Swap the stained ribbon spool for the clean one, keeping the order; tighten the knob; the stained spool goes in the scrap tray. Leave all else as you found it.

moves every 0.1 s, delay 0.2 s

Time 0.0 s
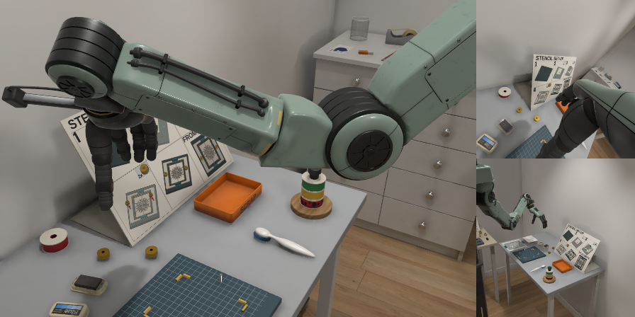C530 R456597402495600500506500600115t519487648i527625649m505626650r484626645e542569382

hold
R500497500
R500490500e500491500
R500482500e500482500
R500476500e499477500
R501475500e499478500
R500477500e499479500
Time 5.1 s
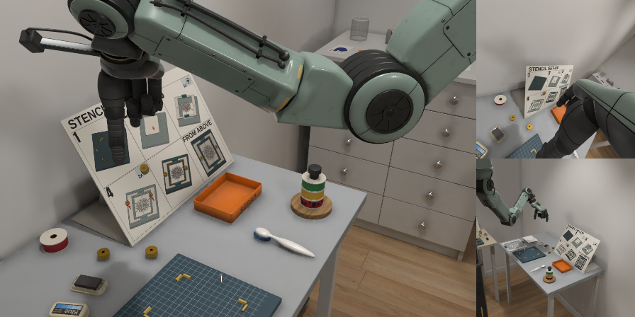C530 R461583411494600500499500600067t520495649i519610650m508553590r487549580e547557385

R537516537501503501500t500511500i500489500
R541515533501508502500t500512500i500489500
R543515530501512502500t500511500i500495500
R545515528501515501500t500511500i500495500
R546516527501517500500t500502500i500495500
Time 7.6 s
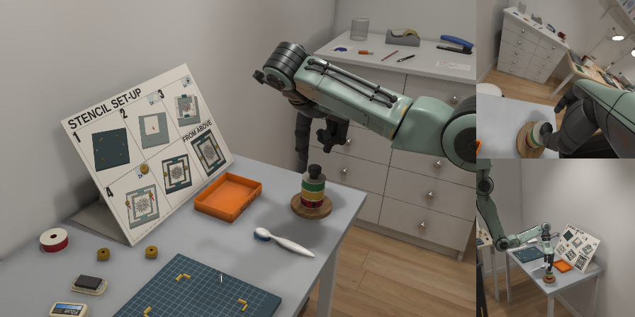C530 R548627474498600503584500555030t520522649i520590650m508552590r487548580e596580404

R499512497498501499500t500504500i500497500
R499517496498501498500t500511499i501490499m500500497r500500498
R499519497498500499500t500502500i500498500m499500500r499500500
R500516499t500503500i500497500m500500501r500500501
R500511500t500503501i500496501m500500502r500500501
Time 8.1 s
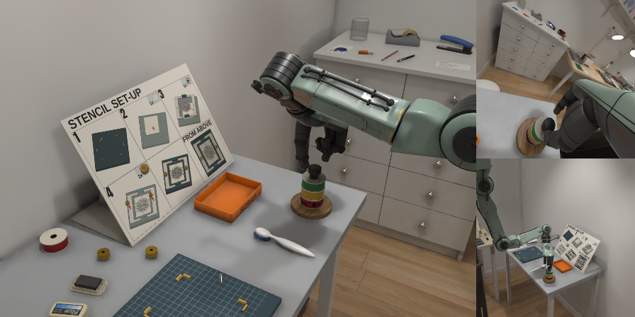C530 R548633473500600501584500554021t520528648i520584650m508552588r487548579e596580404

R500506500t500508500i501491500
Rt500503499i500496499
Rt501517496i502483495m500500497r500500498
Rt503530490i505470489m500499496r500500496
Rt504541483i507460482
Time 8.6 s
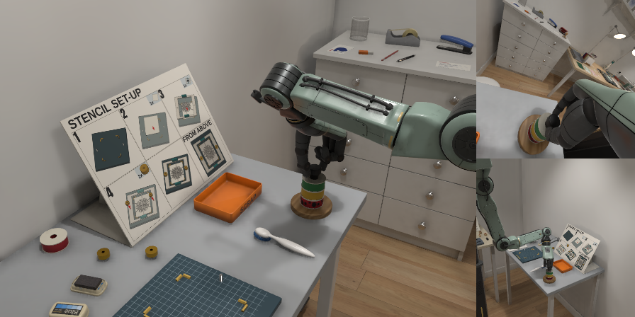C530 R548637473500600500584500554014t520533648i521580650m508552590r487548580e596580404

Rm500500496r500500496
R500499500500497500500i507460482m500500496r500500497
R500500500500481500500t505539483m500500496r500500497
R500500500500463500500t505538484i506462483m500500496r500501497
R501499500500457500500t505535485i507463484m500500496r500501497
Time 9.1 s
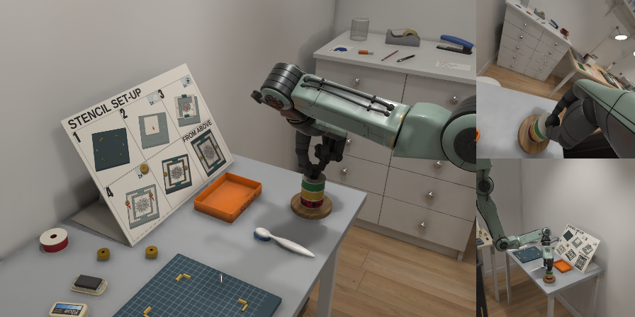C530 R547637473500600500581500559010t519536648i521578649m508552583r487549574e596580404

R501500500500458500500t505533487i507465486m500500496r500501497
R500500500501461501500t504532488i506467487r500501497
R500500500501465501500t503531489i506468488m500501498r500501497
R500500501501468501500t503530489i506469488r500501498
R500500501500469501500t503529489i503470488m500502498r500502499
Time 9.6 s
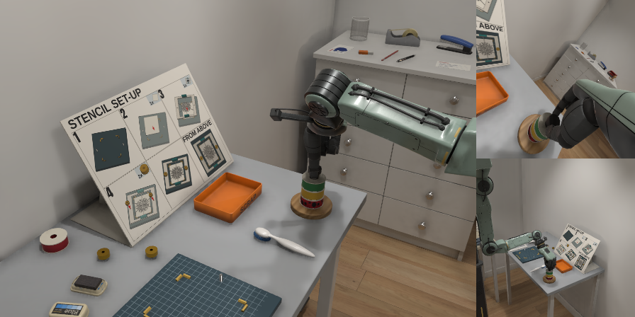C530 R548637472501600499518501598010t520536648i520579650m508552578r487550569e614583392

R499500500500472501500t508528490i497472489
R499500500500475501500t510527491i499474490
R501500500500475501500t507527491i504474491
R500500500501475501500
R499500500501476500500
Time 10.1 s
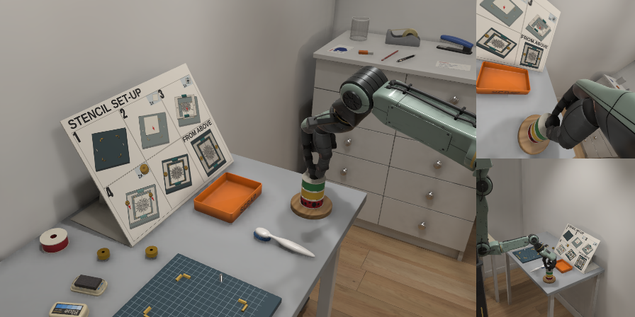C530 R548637473500600499464501593011t519535648i522578650m508554576r487552568e621582384

R499500500500476500500
R499500500500476500500i505473490
R499500500500476500500t503528490i505472490
R499500500499474500500
R499500500499473500500
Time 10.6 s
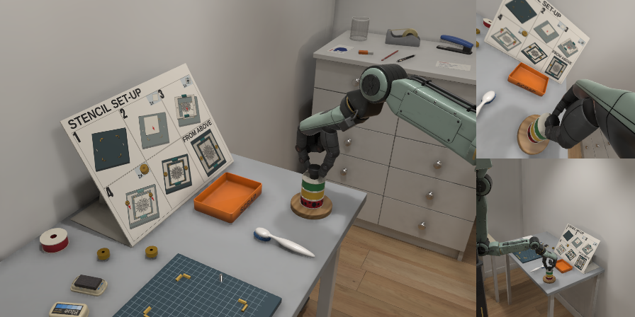C530 R548637473500600501426500567012t521535648i521578650m508554576r487552568e620582383

R499500500500472500500
R499500500500470500500
R499500500499467500500
R499500500499464500500
R499500500499461499500
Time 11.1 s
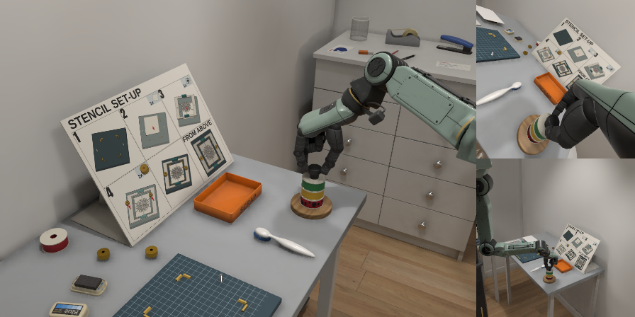C530 R548637473500600501402500519011t521535648i521578650m508554576r487552568e614583392

R499500500499457499500
R499500499499454499500
R499500499499451499500
R499500499499461499500t500515496i502486496
R499500499499481499500t499500500i500499500
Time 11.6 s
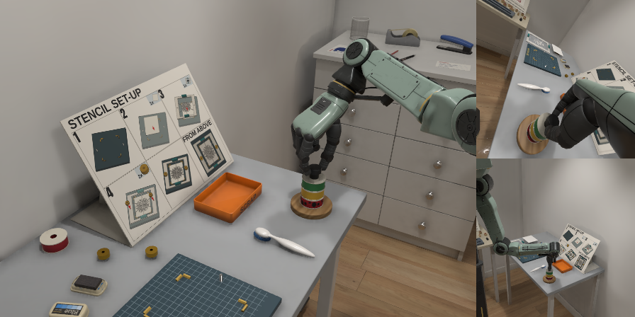C530 R547637473499600501418500443012t522535648i521577650m508554576r487552568e605580413

Rt499499500i500501500
hold
R500501500t499500500i500501500
Ri500501500
Rt499496500i499505500m500500501r500500501
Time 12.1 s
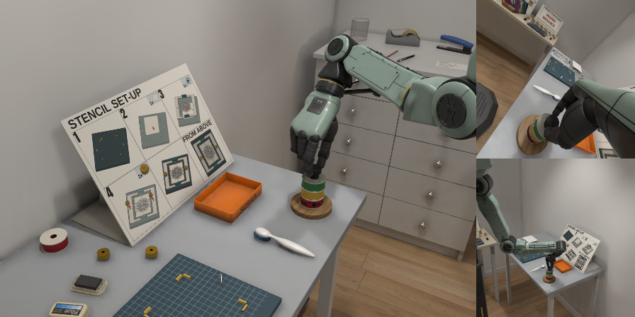C530 R547637473499600500436500423015t522532649i521579650m508554576r487552568e600577422

Rt498496500i499506500m500499506r500498505
Rt498496500i499504500m500498509r500499506
Rt498499500i500501500m500498509r500499506
Rm500500507r500499506
R500500500500511499500m500501505r500498505
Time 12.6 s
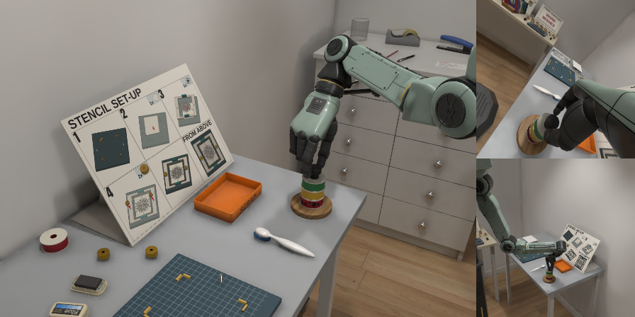C530 R547637473500600500436500423021t520528649i520585650m508552583r487551573e600577422

R501500500500530499500m500500503r500498504
R501500500500543500500m500500502
R501499499500547501500
R501499499501546501500r500500501
R501500499501543501500
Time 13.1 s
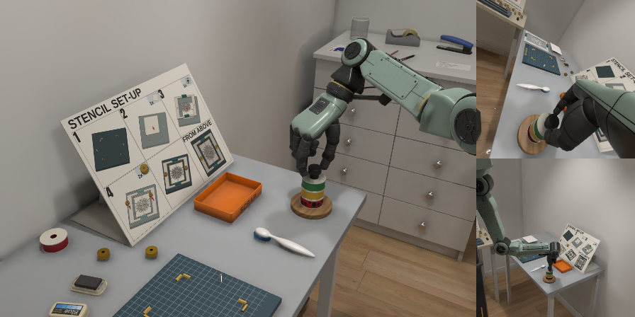C530 R547637473501600499408501461021t520528649i520585650m508552589r487548579e605580413

R500500499501539500500
R500500500501536500500
R500500500501531501500
R501500499501528501500
R500500499501527500500
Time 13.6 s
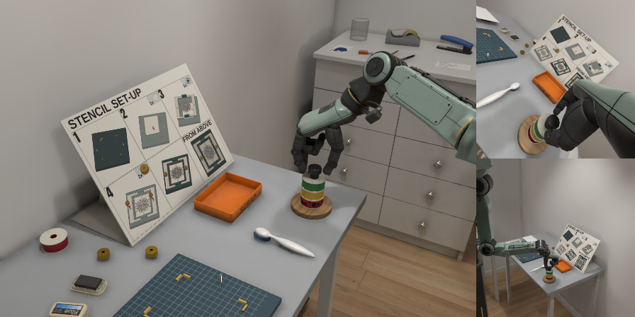C530 R548637473501600499406501535021t520528649i520585650m508552589r487549580e614583392

R500500500501526500500
R500500500501525500500
R500500499500525500500
R500501499500525500500
R500500500501524499500
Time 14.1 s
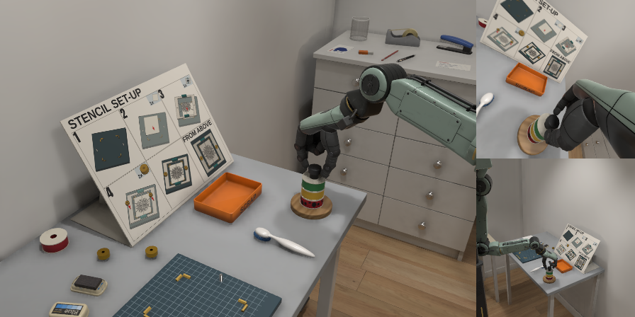C530 R548637473500600499435500576021t520528649i520585650m508552589r487549580e620582383

R500500500501524499500
R500499500500525500500
R499499500500526500500
R499500499500526500500
R500501499500528500500
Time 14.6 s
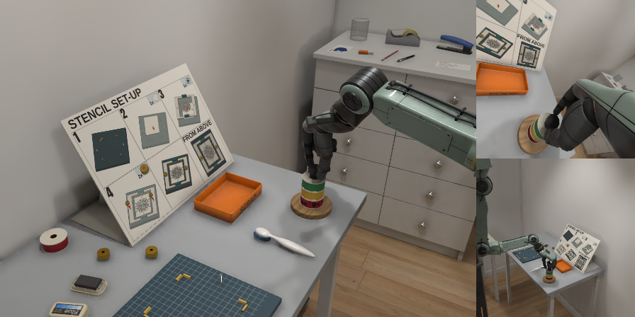C530 R548637473500600500478500597021t520528649i520585650m508552589r487549580e622582384

R500500500500531499500
R500500500499533499500
R499500500499537500500t500504500i500496500
R499501499499541500500t500505500i500495500
R499500499499537499500t500505500i500495500
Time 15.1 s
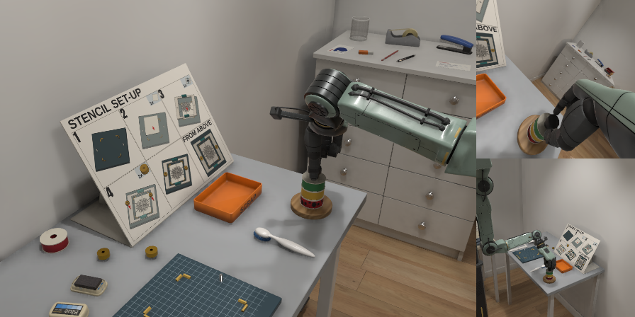C530 R548637473499600500536500593021t520528649i520585650m508552589r487549580e614583392

R499500500499522498500t500505500i501495500
R500500500t500509498i501490498r500500499
Rt502522493i504477493m500500497r500500496
R501500499499494500500t503531489i505469488m500500496
R500500500500477500500t502526491i504475491r500500496
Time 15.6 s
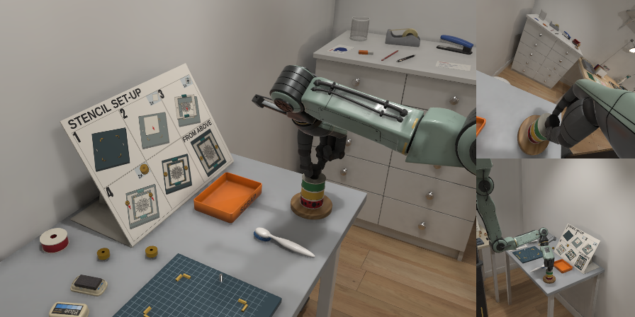C530 R548637473500600500572500570012t519534649i520579650m508552589r487549579e601581400

R500500500500462500500t502523493i504476492m500500496r500500497
R501500500500460501500t503521493i504478493m500500496r500500497
R501500500500463501500t502519495i503480494m500500496r500500497
R500500500500465501500t501517495i502483495m500500496r500501497
R500500500500468501500t500516496i502484496m500500496r500501497
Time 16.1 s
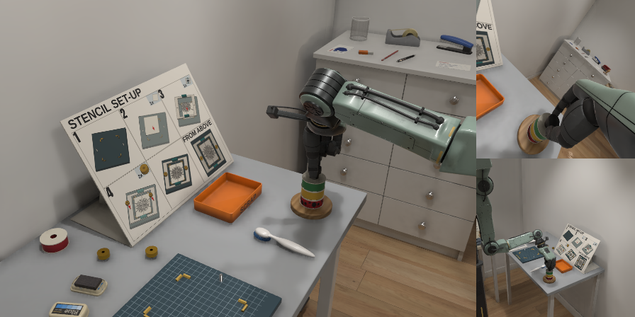C530 R548637473500600499527500596011t520535648i521578650m508552583r487549573e612583393

R500500500501472501500t500515496i502485496r500501497
R500500500501474501500t500514496m500501497r500501497
R500500500500474501500t501513496i502486496
R500501500500474500500t501512497i502487497m500501498r500501498
R500501500500475500500i502488497m500501499r500501499
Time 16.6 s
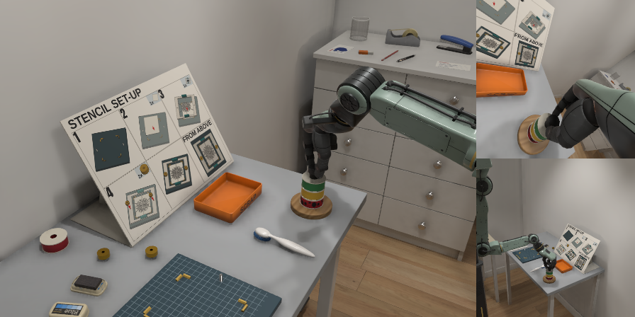C530 R548637473500600500471500596012t520534648i520578650m509553577r487550569e621582385

R500500499500476501500t501513497i502487497
R500500500500476501500i502486496
R500500500500475500500
R500500500500474500500t501512497i502487496
R500500500499474500500
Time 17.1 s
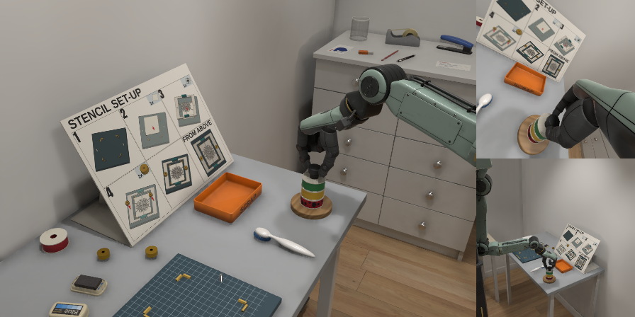C530 R548637473500600500430500572012t520534648i520578650m509554576r487551567e621582383

R500500500499474500500
R500500500500472500500t501515496i502484496
R500500500500469500500t502517495i503482495
R500500500499466500500
R500501500499463499500
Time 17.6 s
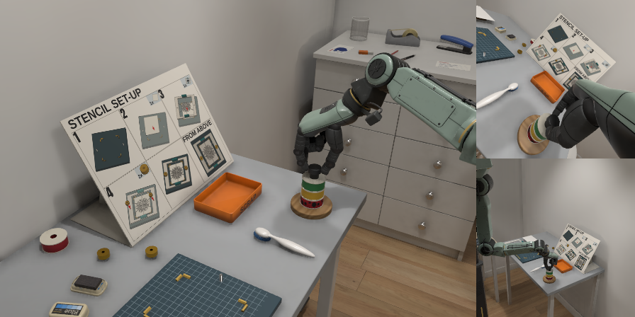C530 R548637473500600500404500527012t520534648i520578650m509554576r487551567e615583390

R499500500500459499500t502516496i503483495
R499500500500456500500t501515496i502484495
R499501499499453500500
R499500499499453499500t501512497i502488497
R500500500499469499500t501505499i501496499
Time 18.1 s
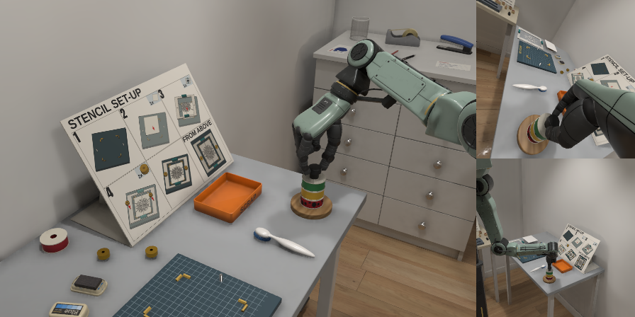C530 R548637473499600501412500452012t520534648i520578650m509554576r487551567e607581410

R500500500499488499500t501500500i500501500
R500500499500498499500
Rt499499500i500501500
hold
Rt500498500i500503500
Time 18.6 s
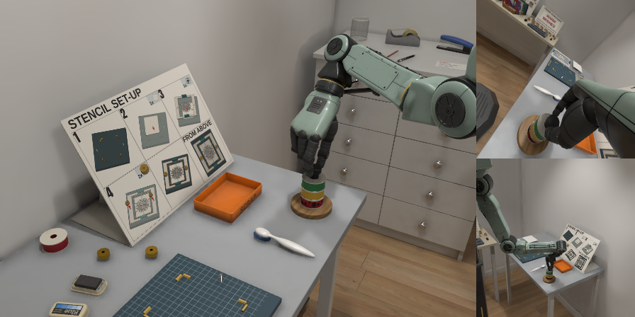C530 R547636473500600500436500423015t520532649i520580650m509554576r487551567e600577422

Rt500496500i499504500
hold
R500500500500505500500m500499503r500499502
R500500500500523500500m500499507r500499506
R501500501500541500500r500498509
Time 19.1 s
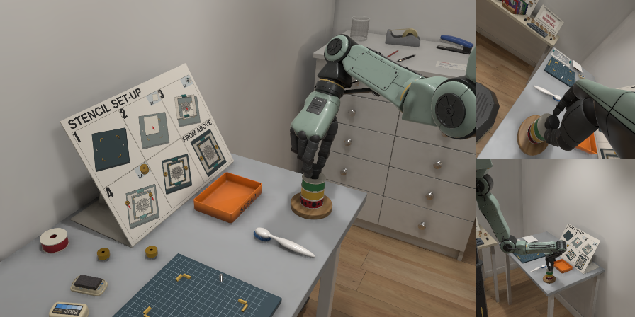C530 R547637473500600500435500424021t520528649i520584650m509554576r487551567e600577422

R501500500500548501500m499500507r500498508
R501500499501547501500m499500503r500499506
R501500499501543500500m500500503
R500500500501539500500m500500503r500500502
R499500500501537500500
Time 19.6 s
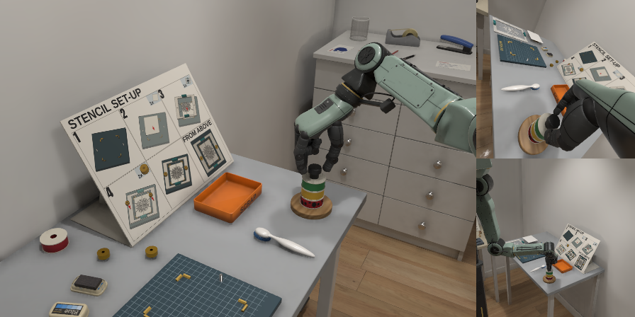C530 R548637473501600499400501497021t520528649i520584650m508553585r487549578e611582400

R500500500501534501500m500500503
R501499499502529501500
R500499499501527500500m500500502
R500500500501526500500
R500501500501526500500
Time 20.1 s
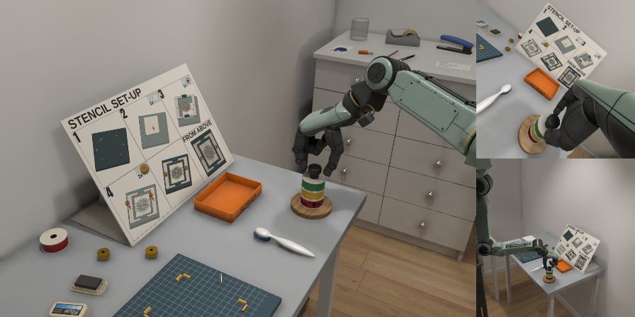C530 R548637473500600499414500551021t520528649i520584650m508552588r487548579e617583387

R500500500501525500500
R500500499501524500500
R500500499500524500500
R499500500500525500500
R499500500500525499500
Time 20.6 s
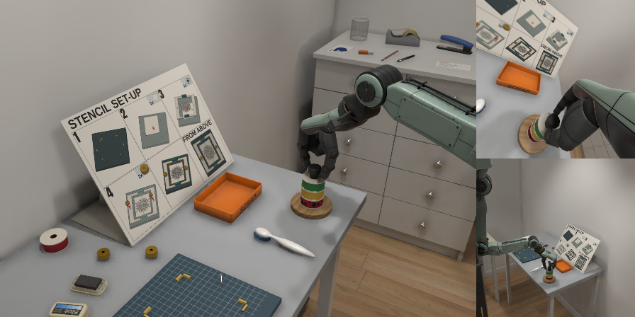C530 R548637473500600500448500585021t520528649i520584650m508552589r487548579e622582382

R499500500501525500500
R500500500501526500500
R500500500500527499500
R499500500499530500500
R499500500499533500500
